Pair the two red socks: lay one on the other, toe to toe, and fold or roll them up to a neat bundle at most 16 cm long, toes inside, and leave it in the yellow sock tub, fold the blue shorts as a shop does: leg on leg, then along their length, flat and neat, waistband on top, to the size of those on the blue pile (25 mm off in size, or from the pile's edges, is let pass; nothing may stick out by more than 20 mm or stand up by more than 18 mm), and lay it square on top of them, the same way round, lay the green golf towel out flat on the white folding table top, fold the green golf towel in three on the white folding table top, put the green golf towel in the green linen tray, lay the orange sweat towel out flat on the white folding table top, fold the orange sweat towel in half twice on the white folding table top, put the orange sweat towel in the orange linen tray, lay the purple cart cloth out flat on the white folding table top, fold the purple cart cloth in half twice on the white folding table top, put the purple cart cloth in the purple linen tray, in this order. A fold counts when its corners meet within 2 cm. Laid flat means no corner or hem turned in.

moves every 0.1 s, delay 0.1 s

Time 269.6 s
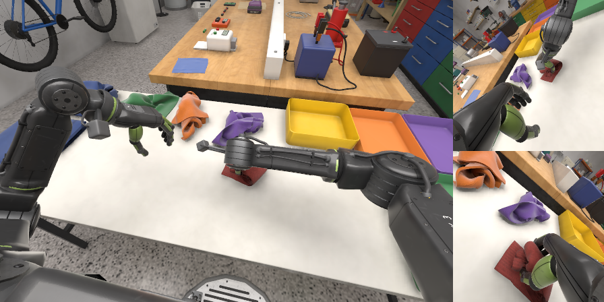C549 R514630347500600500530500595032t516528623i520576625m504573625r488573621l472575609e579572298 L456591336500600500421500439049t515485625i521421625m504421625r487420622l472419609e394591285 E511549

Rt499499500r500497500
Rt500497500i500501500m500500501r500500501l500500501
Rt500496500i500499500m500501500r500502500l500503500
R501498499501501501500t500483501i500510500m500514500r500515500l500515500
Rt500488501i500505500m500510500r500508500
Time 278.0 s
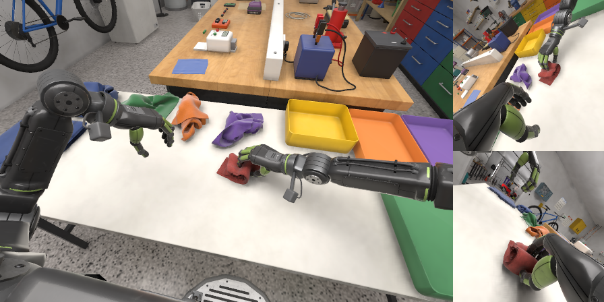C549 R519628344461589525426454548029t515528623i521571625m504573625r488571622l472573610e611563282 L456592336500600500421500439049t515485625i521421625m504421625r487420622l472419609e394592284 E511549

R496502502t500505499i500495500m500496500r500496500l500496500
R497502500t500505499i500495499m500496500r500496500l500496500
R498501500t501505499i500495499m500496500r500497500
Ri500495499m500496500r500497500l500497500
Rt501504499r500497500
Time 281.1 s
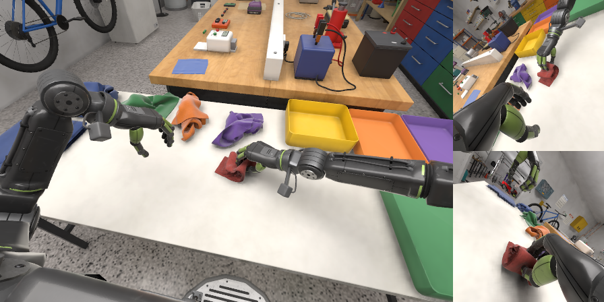C549 R517625345464590524425457550012t516536623i521563625m504562625r487559622l472560610e610564283 L456592336500600500421500439049t515485625i521421625m504421625r487420622l472419609e394592284 E511549

R501472501499504498500
R504474502499505498500
R506474504499505498500
R508474506498506498500
R510474507499507498500
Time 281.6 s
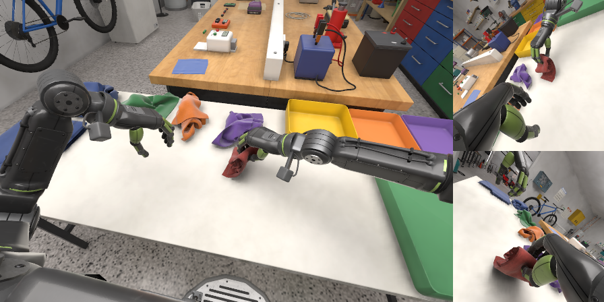C549 R518611347470593524427462557012t516535623i521562625m504562625r487559622l472560610e612561281 L456592336500600500421500439049t515485625i521421625m504421625r487420622l472419609e394592284 E511549

R512475508499508499500
R515476510499509499500
R517477511499510499500
R518478511500510499500
R518481511500509500500
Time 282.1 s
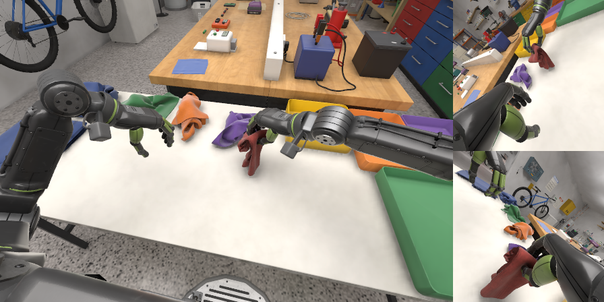C549 R525598353477594526437465569012t516535623i521562625m504562625r487559622l472560610e614555280 L456592336500600500421500439049t515485625i521421625m504421625r487420622l472419609e394592284 E511549

R517484510500508500500
R513488507500507500500
R509492504500505500500
R505496501
hold
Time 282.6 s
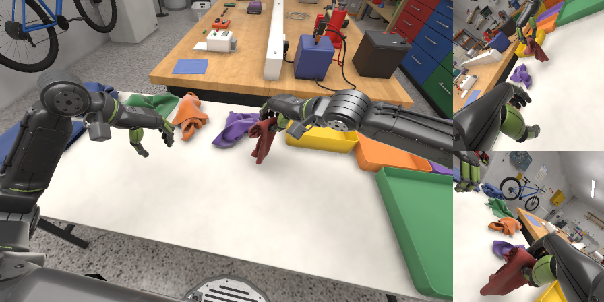C549 R533591358481594528447466578012t516536623i521562625m504562625r487559622l472560610e616553279 L456592336500600500421500439049t515485625i521421625m504421625r487420622l472419609e394592284 E511549

hold
hold
hold
B501499500
B502497500
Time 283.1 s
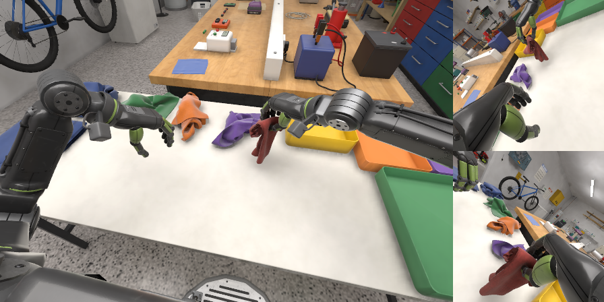C549 R534591358481594528447466578012t516536623i521562625m504562625r487559622l472560610e616552278 L456592336500600500421500439049t515485625i521421625m504421625r487420622l472419609e394592284 E511549

B503496500
B504495501
B504494501
B505493501
B506492500
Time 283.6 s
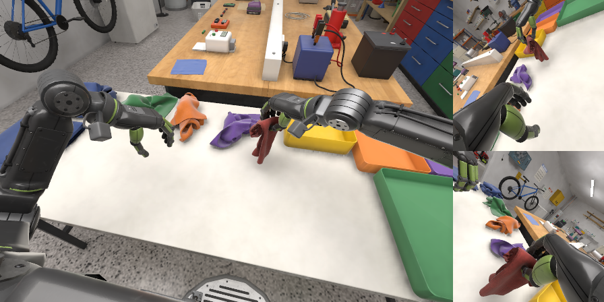C549 R534591358481594528447466578012t516536623i521562625m504562625r487559622l472560610e616552278 L456592336500600500421500439049t515485625i521421625m504421625r487420622l472419609e394592284 E511549

B506492500
B506492501
B506492501
B506492501
B505493500
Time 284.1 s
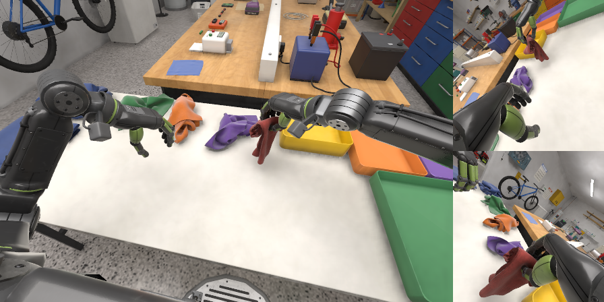C549 R533591358481594528447466578012t516536623i521562625m504562625r487559622l472560610e616552278 L456592336500600500421500439049t515485625i521421625m504421625r487420622l472419609e394592284 E511549

B505493500
B504494501
B503495501
B503496500
hold
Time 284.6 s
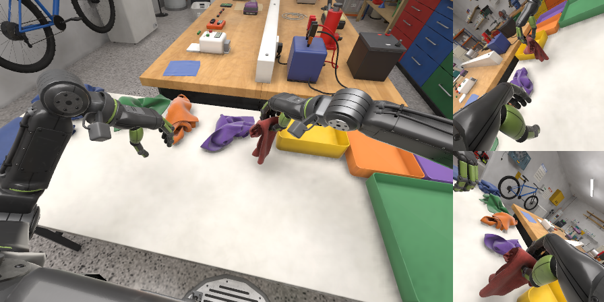C549 R533591358481594528447466578012t516536623i521562625m504562625r487559622l472560610e616552278 L456592336500600500421500439049t515485625i521421625m504421625r487420622l472419609e394592284 E511549

hold
B501499500
B502498500
B502497501
B503495501
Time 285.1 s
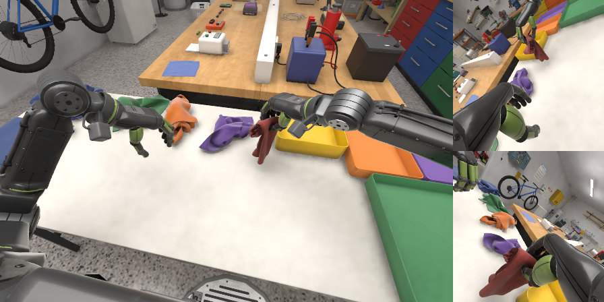C549 R534591358481594528447466578012t516536623i521562625m504562625r487559622l472560610e617552279 L456592336500600500421500439049t515485625i521421625m504421625r487420622l472419609e394592284 E511549

B505493500
B505493500
B505493501
B506492501
B506492501
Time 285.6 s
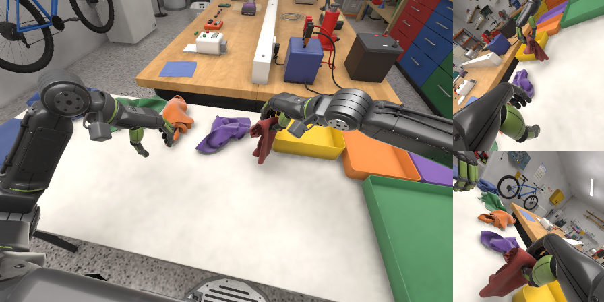C549 R534591358481594528447466578012t516536623i521562625m504562625r487559622l472560610e616552278 L456592336500600500421500439049t515485625i521421625m504421625r487420622l472419609e394592284 E511549

B505493500
B505493500
B504494501
B503496501
hold
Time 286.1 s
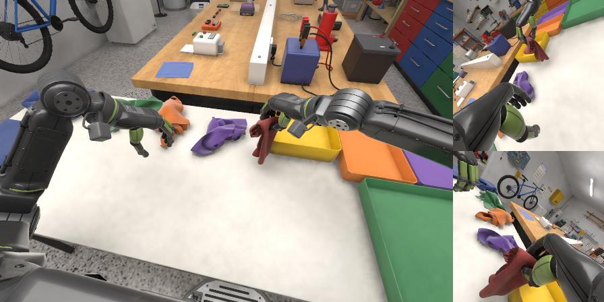C549 R533591358481594528447466578012t516536623i521562625m504562625r487559622l472560610e616552278 L456592336500600500421500439049t515485625i521421625m504421625r487420622l472419609e394592284 E511549

B501499500
hold
hold
hold
R504496502
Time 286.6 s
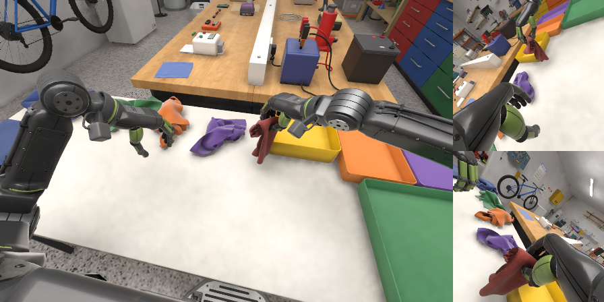C549 R534591358481594528447466578012t516536623i521562625m504562625r487559622l472560610e616552278 L456592336500600500421500439049t515485625i521421625m504421625r487420622l472419609e394592284 E511549

R508493506
R513490510501501501500
R517488513
R519488516501501501500
R520489518501502501500
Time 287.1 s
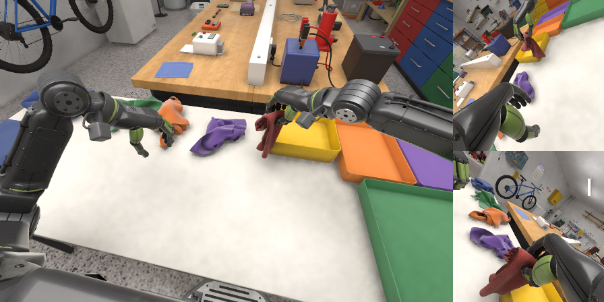C549 R539587362480594529448465578012t516536623i521562625m504562625r487559622l472560610e617550278 L456592336500600500421500439049t515485625i521421625m504421625r487420622l472419609e394592284 E511549

R520490518
R519493518502501500500
R519496519502501500500
R520499520501501501500
R522500521502502501500
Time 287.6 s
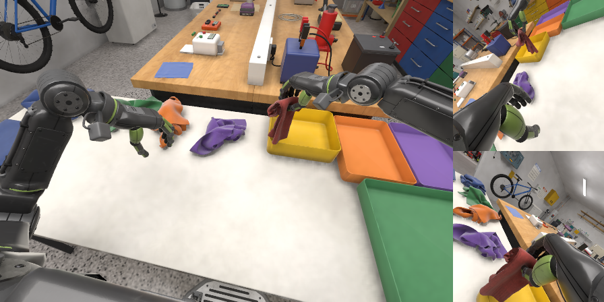C549 R549584373480593531450463578012t516536623i521562625m504562625r487559622l472560610e616550278 L456592336500600500421500439049t515485625i521421625m504421625r487420622l472419609e394592284 E511549

R523501523502502501500
R523501524502501501500e491506510
R523502524502501501500
R521503523502501501500
R519506522502501501500
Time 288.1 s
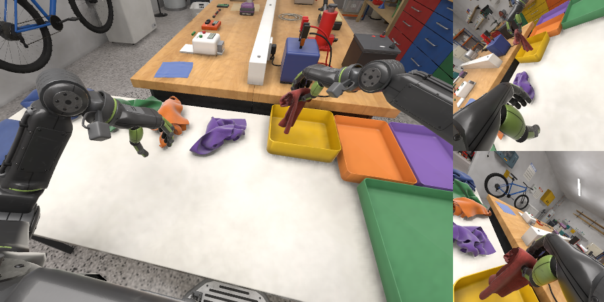C549 R561584387479592534453460578012t516536623i521562625m504562625r487559622l472560610e612553282 L456592336500600500421500439049t515485625i521421625m504421625r487420622l472419609e394592284 E511549

R515507519
R511507515501501500500
R507509511
R503513508
R501519507
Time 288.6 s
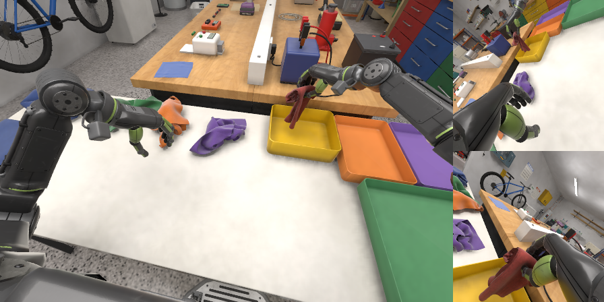C549 R569590397478591536454458578012t516536623i521562625m504562625r487559622l472560610e604560288 L456592336500600500421500439049t515485625i521421625m504421625r487420622l472419609e394592284 E511549

R500525506
R500526504
R499524502
R498518500
R498511499
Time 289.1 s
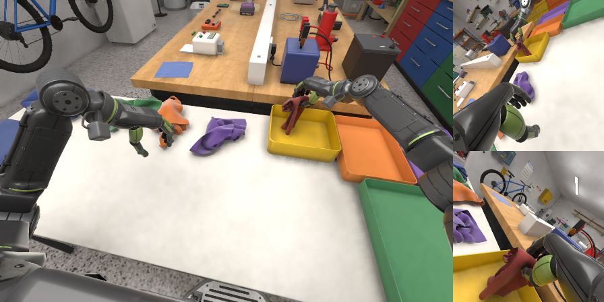C549 R568603400478591536454458578012t516536623i521562625m504562625r487559622l472560610e599567290 L456592336500600500421500439049t515485625i521421625m504421625r487420622l472419609e394592284 E511549

R500505499
hold
hold
hold
R501500496e502497499
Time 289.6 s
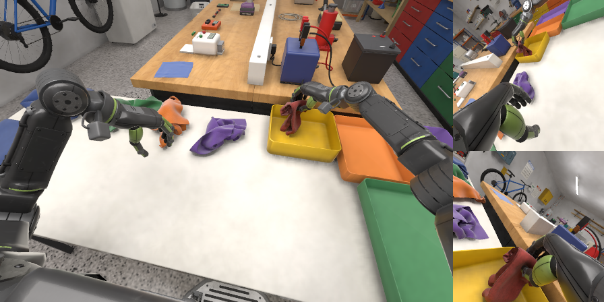C549 R568606400478591536454458578012t516536623i521562625m504562625r487559622l472560610e598568290 L456592336500600500421500439049t515485625i521421625m504421625r487420622l472419609e394592284 E511549

R502503494
R504505492
R505509490499500500500
R506509490
R506510490499500499500
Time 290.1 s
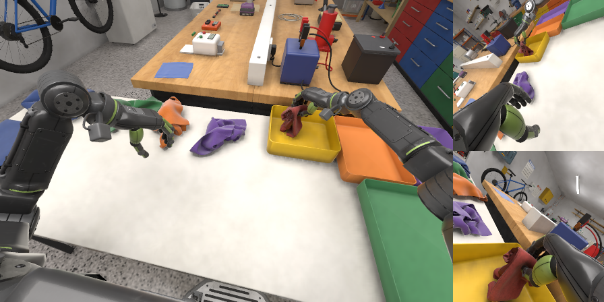C549 R569610397479591536454458578012t516536623i521562625m504562625r487559622l472560610e601569288 L456593336500600500421500439049t515485625i521421625m504421625r487420622l472419609e394592284 E511549

R506510489
R505511489499500499500
R505510489
R505510489498500499500
R506511489
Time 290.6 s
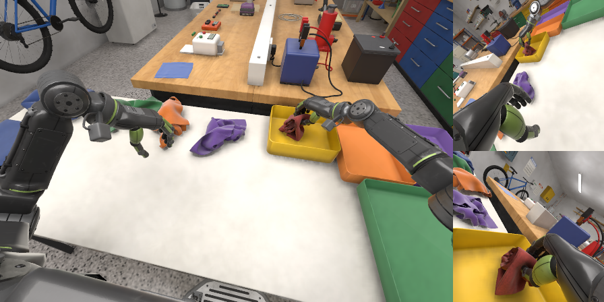C549 R572616392480592534453461579012t516536623i521562625m504562625r487559622l472560610e605572284 L456593336500600500421500439049t515485625i521421625m504421625r487420622l472419609e394592284 E511549

R505510490498500499500
R505510490
R505510490498500499500
R505511490497500499500
R505510491497500499500
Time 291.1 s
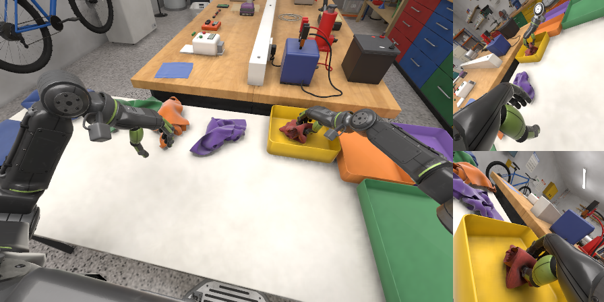C549 R575623387482594530453465581012t516535623i521562625m504562625r487559622l472560610e608574281 L456593336500600500421500439049t515485625i521421625m504421625r487420622l472419609e394592284 E511549

R505509491498500499500
R504508492499500499500
R503506494499500499500
R502504496498500499500
hold
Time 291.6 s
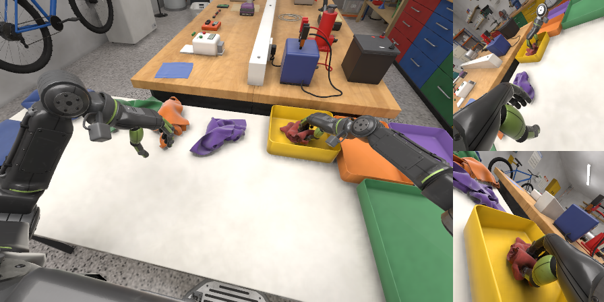C549 R577627383484595528452468582012t516535623i521562625m504562625r487559622l472560610e610575279 L456593336500600500421500439049t515485625i521421625m504421625r487420622l472419609e394592284 E511549

hold
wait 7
R500497499501500500500
R500493500502500501500e502496500
R499489502502500502500
R499484503502500502500
